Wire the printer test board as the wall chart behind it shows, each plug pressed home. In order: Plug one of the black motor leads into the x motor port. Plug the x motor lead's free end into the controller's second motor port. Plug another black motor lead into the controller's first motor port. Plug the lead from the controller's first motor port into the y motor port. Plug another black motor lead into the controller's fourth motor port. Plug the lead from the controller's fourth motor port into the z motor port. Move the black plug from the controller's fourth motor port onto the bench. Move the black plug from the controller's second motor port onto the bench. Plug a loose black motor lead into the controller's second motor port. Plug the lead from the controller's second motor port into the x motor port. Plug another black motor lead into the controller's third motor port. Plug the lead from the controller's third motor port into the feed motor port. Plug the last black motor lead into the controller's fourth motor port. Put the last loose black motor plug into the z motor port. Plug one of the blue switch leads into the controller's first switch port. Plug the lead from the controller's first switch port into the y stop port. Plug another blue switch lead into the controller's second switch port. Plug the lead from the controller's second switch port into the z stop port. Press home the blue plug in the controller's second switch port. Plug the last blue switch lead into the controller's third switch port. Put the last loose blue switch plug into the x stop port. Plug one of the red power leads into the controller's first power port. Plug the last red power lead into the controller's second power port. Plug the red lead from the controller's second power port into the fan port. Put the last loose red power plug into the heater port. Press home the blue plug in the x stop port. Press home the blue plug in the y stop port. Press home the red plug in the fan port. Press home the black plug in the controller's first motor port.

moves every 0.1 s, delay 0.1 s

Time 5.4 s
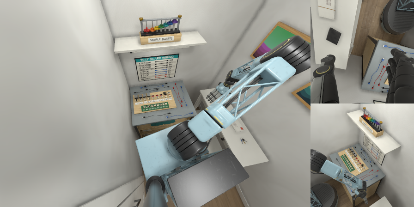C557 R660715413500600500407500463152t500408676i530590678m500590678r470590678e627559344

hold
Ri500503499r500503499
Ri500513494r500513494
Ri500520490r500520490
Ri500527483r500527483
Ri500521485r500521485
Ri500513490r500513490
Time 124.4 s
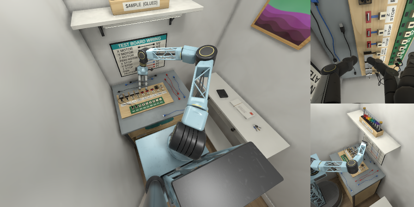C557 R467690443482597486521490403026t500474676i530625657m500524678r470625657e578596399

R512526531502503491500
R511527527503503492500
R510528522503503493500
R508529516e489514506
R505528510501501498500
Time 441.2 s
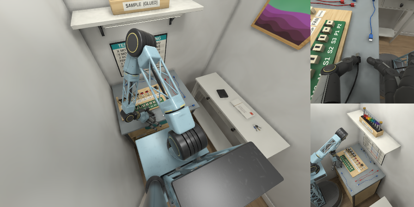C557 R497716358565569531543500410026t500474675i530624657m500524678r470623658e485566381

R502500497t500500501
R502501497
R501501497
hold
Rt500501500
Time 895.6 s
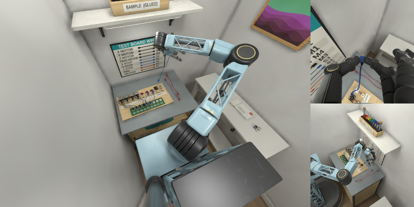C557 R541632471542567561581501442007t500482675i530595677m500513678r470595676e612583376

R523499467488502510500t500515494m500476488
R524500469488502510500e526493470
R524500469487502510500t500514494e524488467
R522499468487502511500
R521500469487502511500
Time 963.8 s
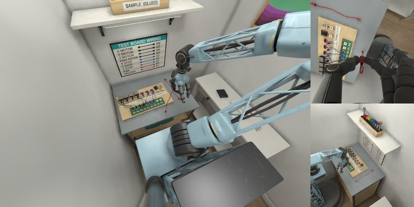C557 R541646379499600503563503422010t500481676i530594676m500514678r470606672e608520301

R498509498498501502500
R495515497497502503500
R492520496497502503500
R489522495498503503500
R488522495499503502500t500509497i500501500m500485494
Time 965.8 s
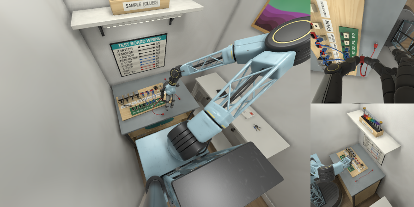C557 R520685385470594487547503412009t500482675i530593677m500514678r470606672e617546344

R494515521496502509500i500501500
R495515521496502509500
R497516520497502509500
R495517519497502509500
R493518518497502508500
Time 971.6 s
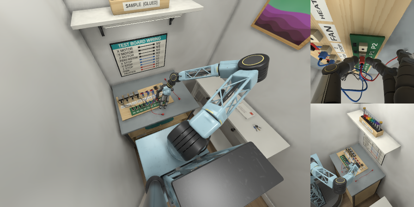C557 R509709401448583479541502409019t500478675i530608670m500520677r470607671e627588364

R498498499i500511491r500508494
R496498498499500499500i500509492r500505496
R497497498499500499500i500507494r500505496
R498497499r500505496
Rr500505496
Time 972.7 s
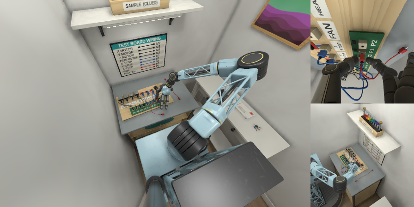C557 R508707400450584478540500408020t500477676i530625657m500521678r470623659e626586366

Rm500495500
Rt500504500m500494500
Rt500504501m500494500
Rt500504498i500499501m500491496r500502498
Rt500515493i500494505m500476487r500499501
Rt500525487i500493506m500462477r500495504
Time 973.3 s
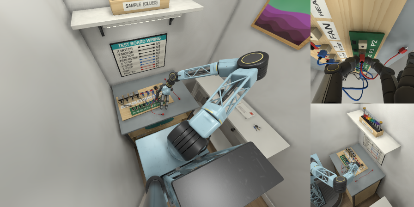C557 R508707400450583478540500408011t500481676i530625657m500515679r470622660e626586366

Rt500527486i500492506m500460475r500492506
R500500501500500499500t500527486i500492506r500492506
R500500501499500499500i500492506m500460476r500492506
R500500502497500500500t500526487i500492505r500492505
R501501502496500500500i500492505r500493505
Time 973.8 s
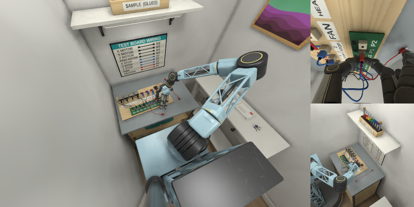C557 R508708400450584477540499408008t500483675i530612667m500514677r470611668e625587366

R501501502495500500500i500492505r500495503
R500501502496500500500i500492505r500496502
R500502501497500500500i500492504r500499500
R500504501r500498501
R499506501i500496502r500496502
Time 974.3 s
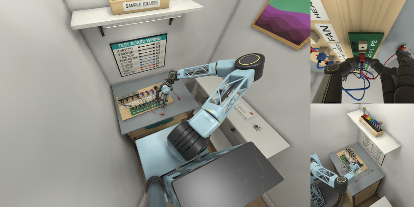C557 R508708401450582471540493409008t500483675i530600674m500514677r470604672e625590368

R499507500i500496501
R500508500
R500507500r500497501
hold
R500505501r500497501
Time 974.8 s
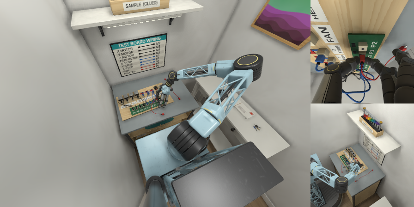C557 R508709401450582471540492409008t500483674i530594676m500514677r470599675e625591369

R501504501r500497501
R501502501
R501500500
R501499500
R501498501
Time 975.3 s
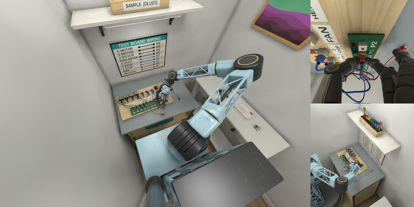C557 R508709401450582471540492409008t500483674i530594676m500514678r470595676e625590368

hold
hold
R500499501t500519492m500468483
Rt500507498m500488496
Rt500499500m500500501
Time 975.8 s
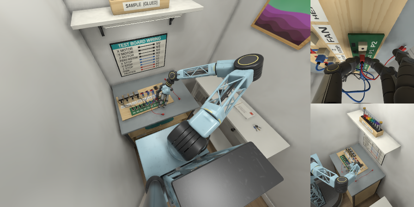C557 R508709401450582471540492409009t500482675i530594676m500515678r470595676e625590368

R501499501m500501500
R502497501
R504494502t500499500m500500499
R507489503t500497500i500504498m500502499r500504498
R510484505t500499500m500500499
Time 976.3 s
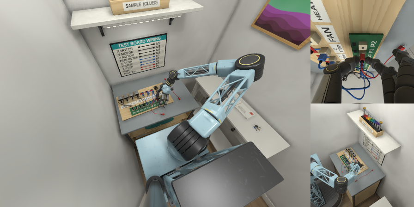C557 R509707402450582471540492409014t500481675i530594676m500518679r470595676e625590367

R514478506t500496500i500508496m500504500r500508496
R516473508t500495500i500517491m500505500r500516491
R515475509502498499500i500516491r500519488
R513479511505495498500t500497501i500517489r500517488
R516477516508491496500i500511492r500511491
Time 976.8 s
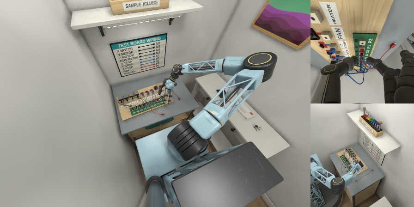C557 R517694406452584473543495410024t500475675i530615665m500523678r470617663e629582360

R519473520509489496500i500509493r500507495
R515480514506493497500r500504497
Ri500503497
R500500501
Ri500501499r500503497
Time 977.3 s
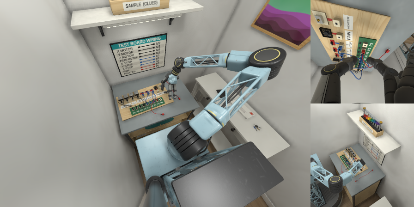C557 R523687412458588476552501414025t500474676i530624658m500523678r470621660e628576357

hold
hold
R508496508505495498500t500501500e496491499
R516493517510489496500
R519494522512487495500
R518498522512487494500
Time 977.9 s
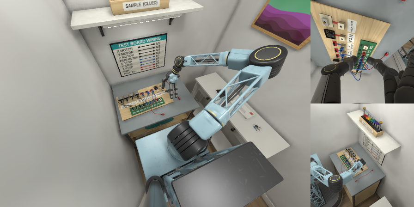C557 R527685417463591480560506420025t500475676i530625657m500523678r470622659e627573357

R515500523512487494500
R513499524512487494500
R512500525512488495500
R512500526512488495500
R510500526512488494500
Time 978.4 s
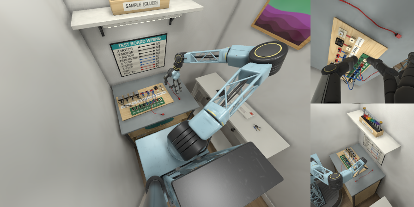C557 R535685429475597492577515438024t500475676i530625657m500523678r470622659e624570358

R507499526512487494500
R504499524512487495500
R504500523512488495500
R504500522513488495500
R502501522513488494500
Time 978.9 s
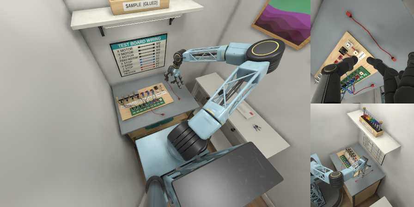C557 R538685441483598506589518459024t500475676i530625657m500523678r470622659e621569360

R502502521512488494500
R501503521512487495500
R500506521512487495500
R500509521513488495500
R499512521513488495500
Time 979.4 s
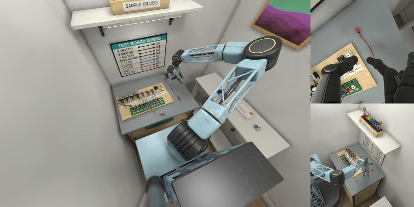C557 R539687453489597524598515485024t500475676i530625657m500523678r470622659e619568362

R498514521512488495500
R497516519512488495500e497510509
R496517518513487495500
R495518517513487495500
R493519519512488495500
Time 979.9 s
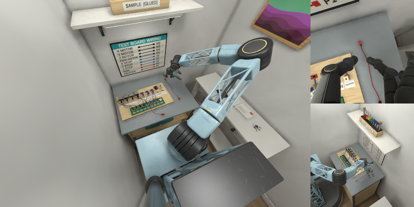C557 R539694464490590541599507510024t500475676i530625657m500523678r470622659e617571367

R490523520512488496500
R489525519512488496500e504534513
R490527517510490496500
R491528515509492497500
R493524512507494498500
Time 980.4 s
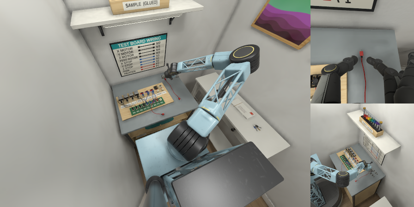C557 R533706476486581557594493532024t500475676i530625657m500523678r470622659e616587375

R495518508505496499500e505528506
R497509504
hold
hold
R500500500500500500500
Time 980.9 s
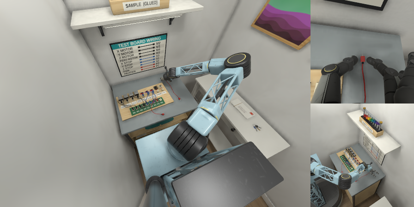C557 R532712479485578560592490537024t500475676i530625657m500523678r470622659e617594376

R500500500
hold
R500500500t500502500m500498500r500503497
R500505501t500503499i500499501m500496499r500502498
R500510502t500508497i500495505m500488496r500499500
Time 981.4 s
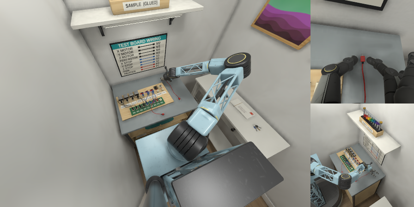C557 R532712479485578560592490537024t500475676i530625657m500523678r470622659e617594377

R501512502t500501500i500501500m500498500r500503497
R502510501m500503502r500503497
R503506501i500502498r500503497
R505503502t500498501m500503501r500503497
R508501503503501500500r500503497
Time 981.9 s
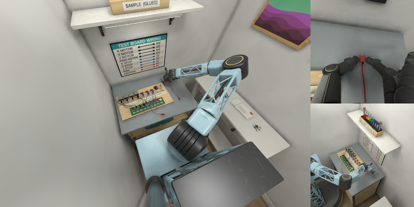C557 R532717480484578560592490537019t500478676i530623658m500520678r470618663e617598377

R512501504506502501500i500503497r500504497e518522489
R517501504508503502500i500503497
R521502504509503502500r500505496
R521501503510503501500r500505496
R521501502510504501500r500505496e527539477
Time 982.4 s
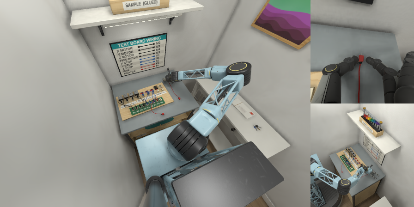C557 R539717482485572568594488533021t500477676i530622659m500521678r470620661e626607372

R522501503510505502500
R523502503509505503500
R524504503508505504500
R525502503506506504500
R524502502504506505500e514527479
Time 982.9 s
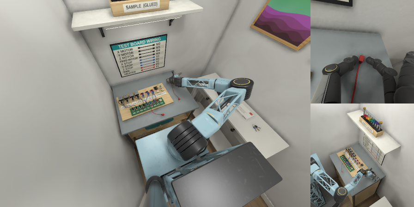C557 R551719484488560579596488524021t500477676i530622659m500521678r470624657e637626361

R522502502502506506500
R521502502501506506500
R520502503500505505500
R516502502500504504500
R511502501499503503500
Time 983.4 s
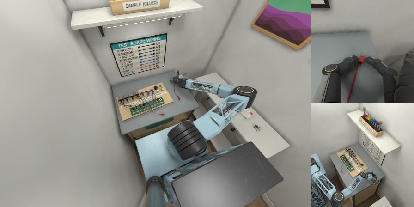C557 R563719485491556582599498513021t500477676i530622659m500521678r470625657e643634351

R506501501
R503501501
R501501500500500500500
Rt500501499
hold
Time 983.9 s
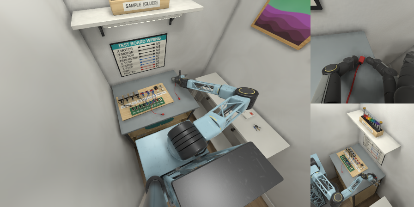C557 R565719485491557582599500511022t500476676i530622659m500521678r470625657e644634351

Rt500502499
hold
R500500500500501499500
R499501501500506500500
R498501501500510501500t500502500
R498502501500509501500e495516505
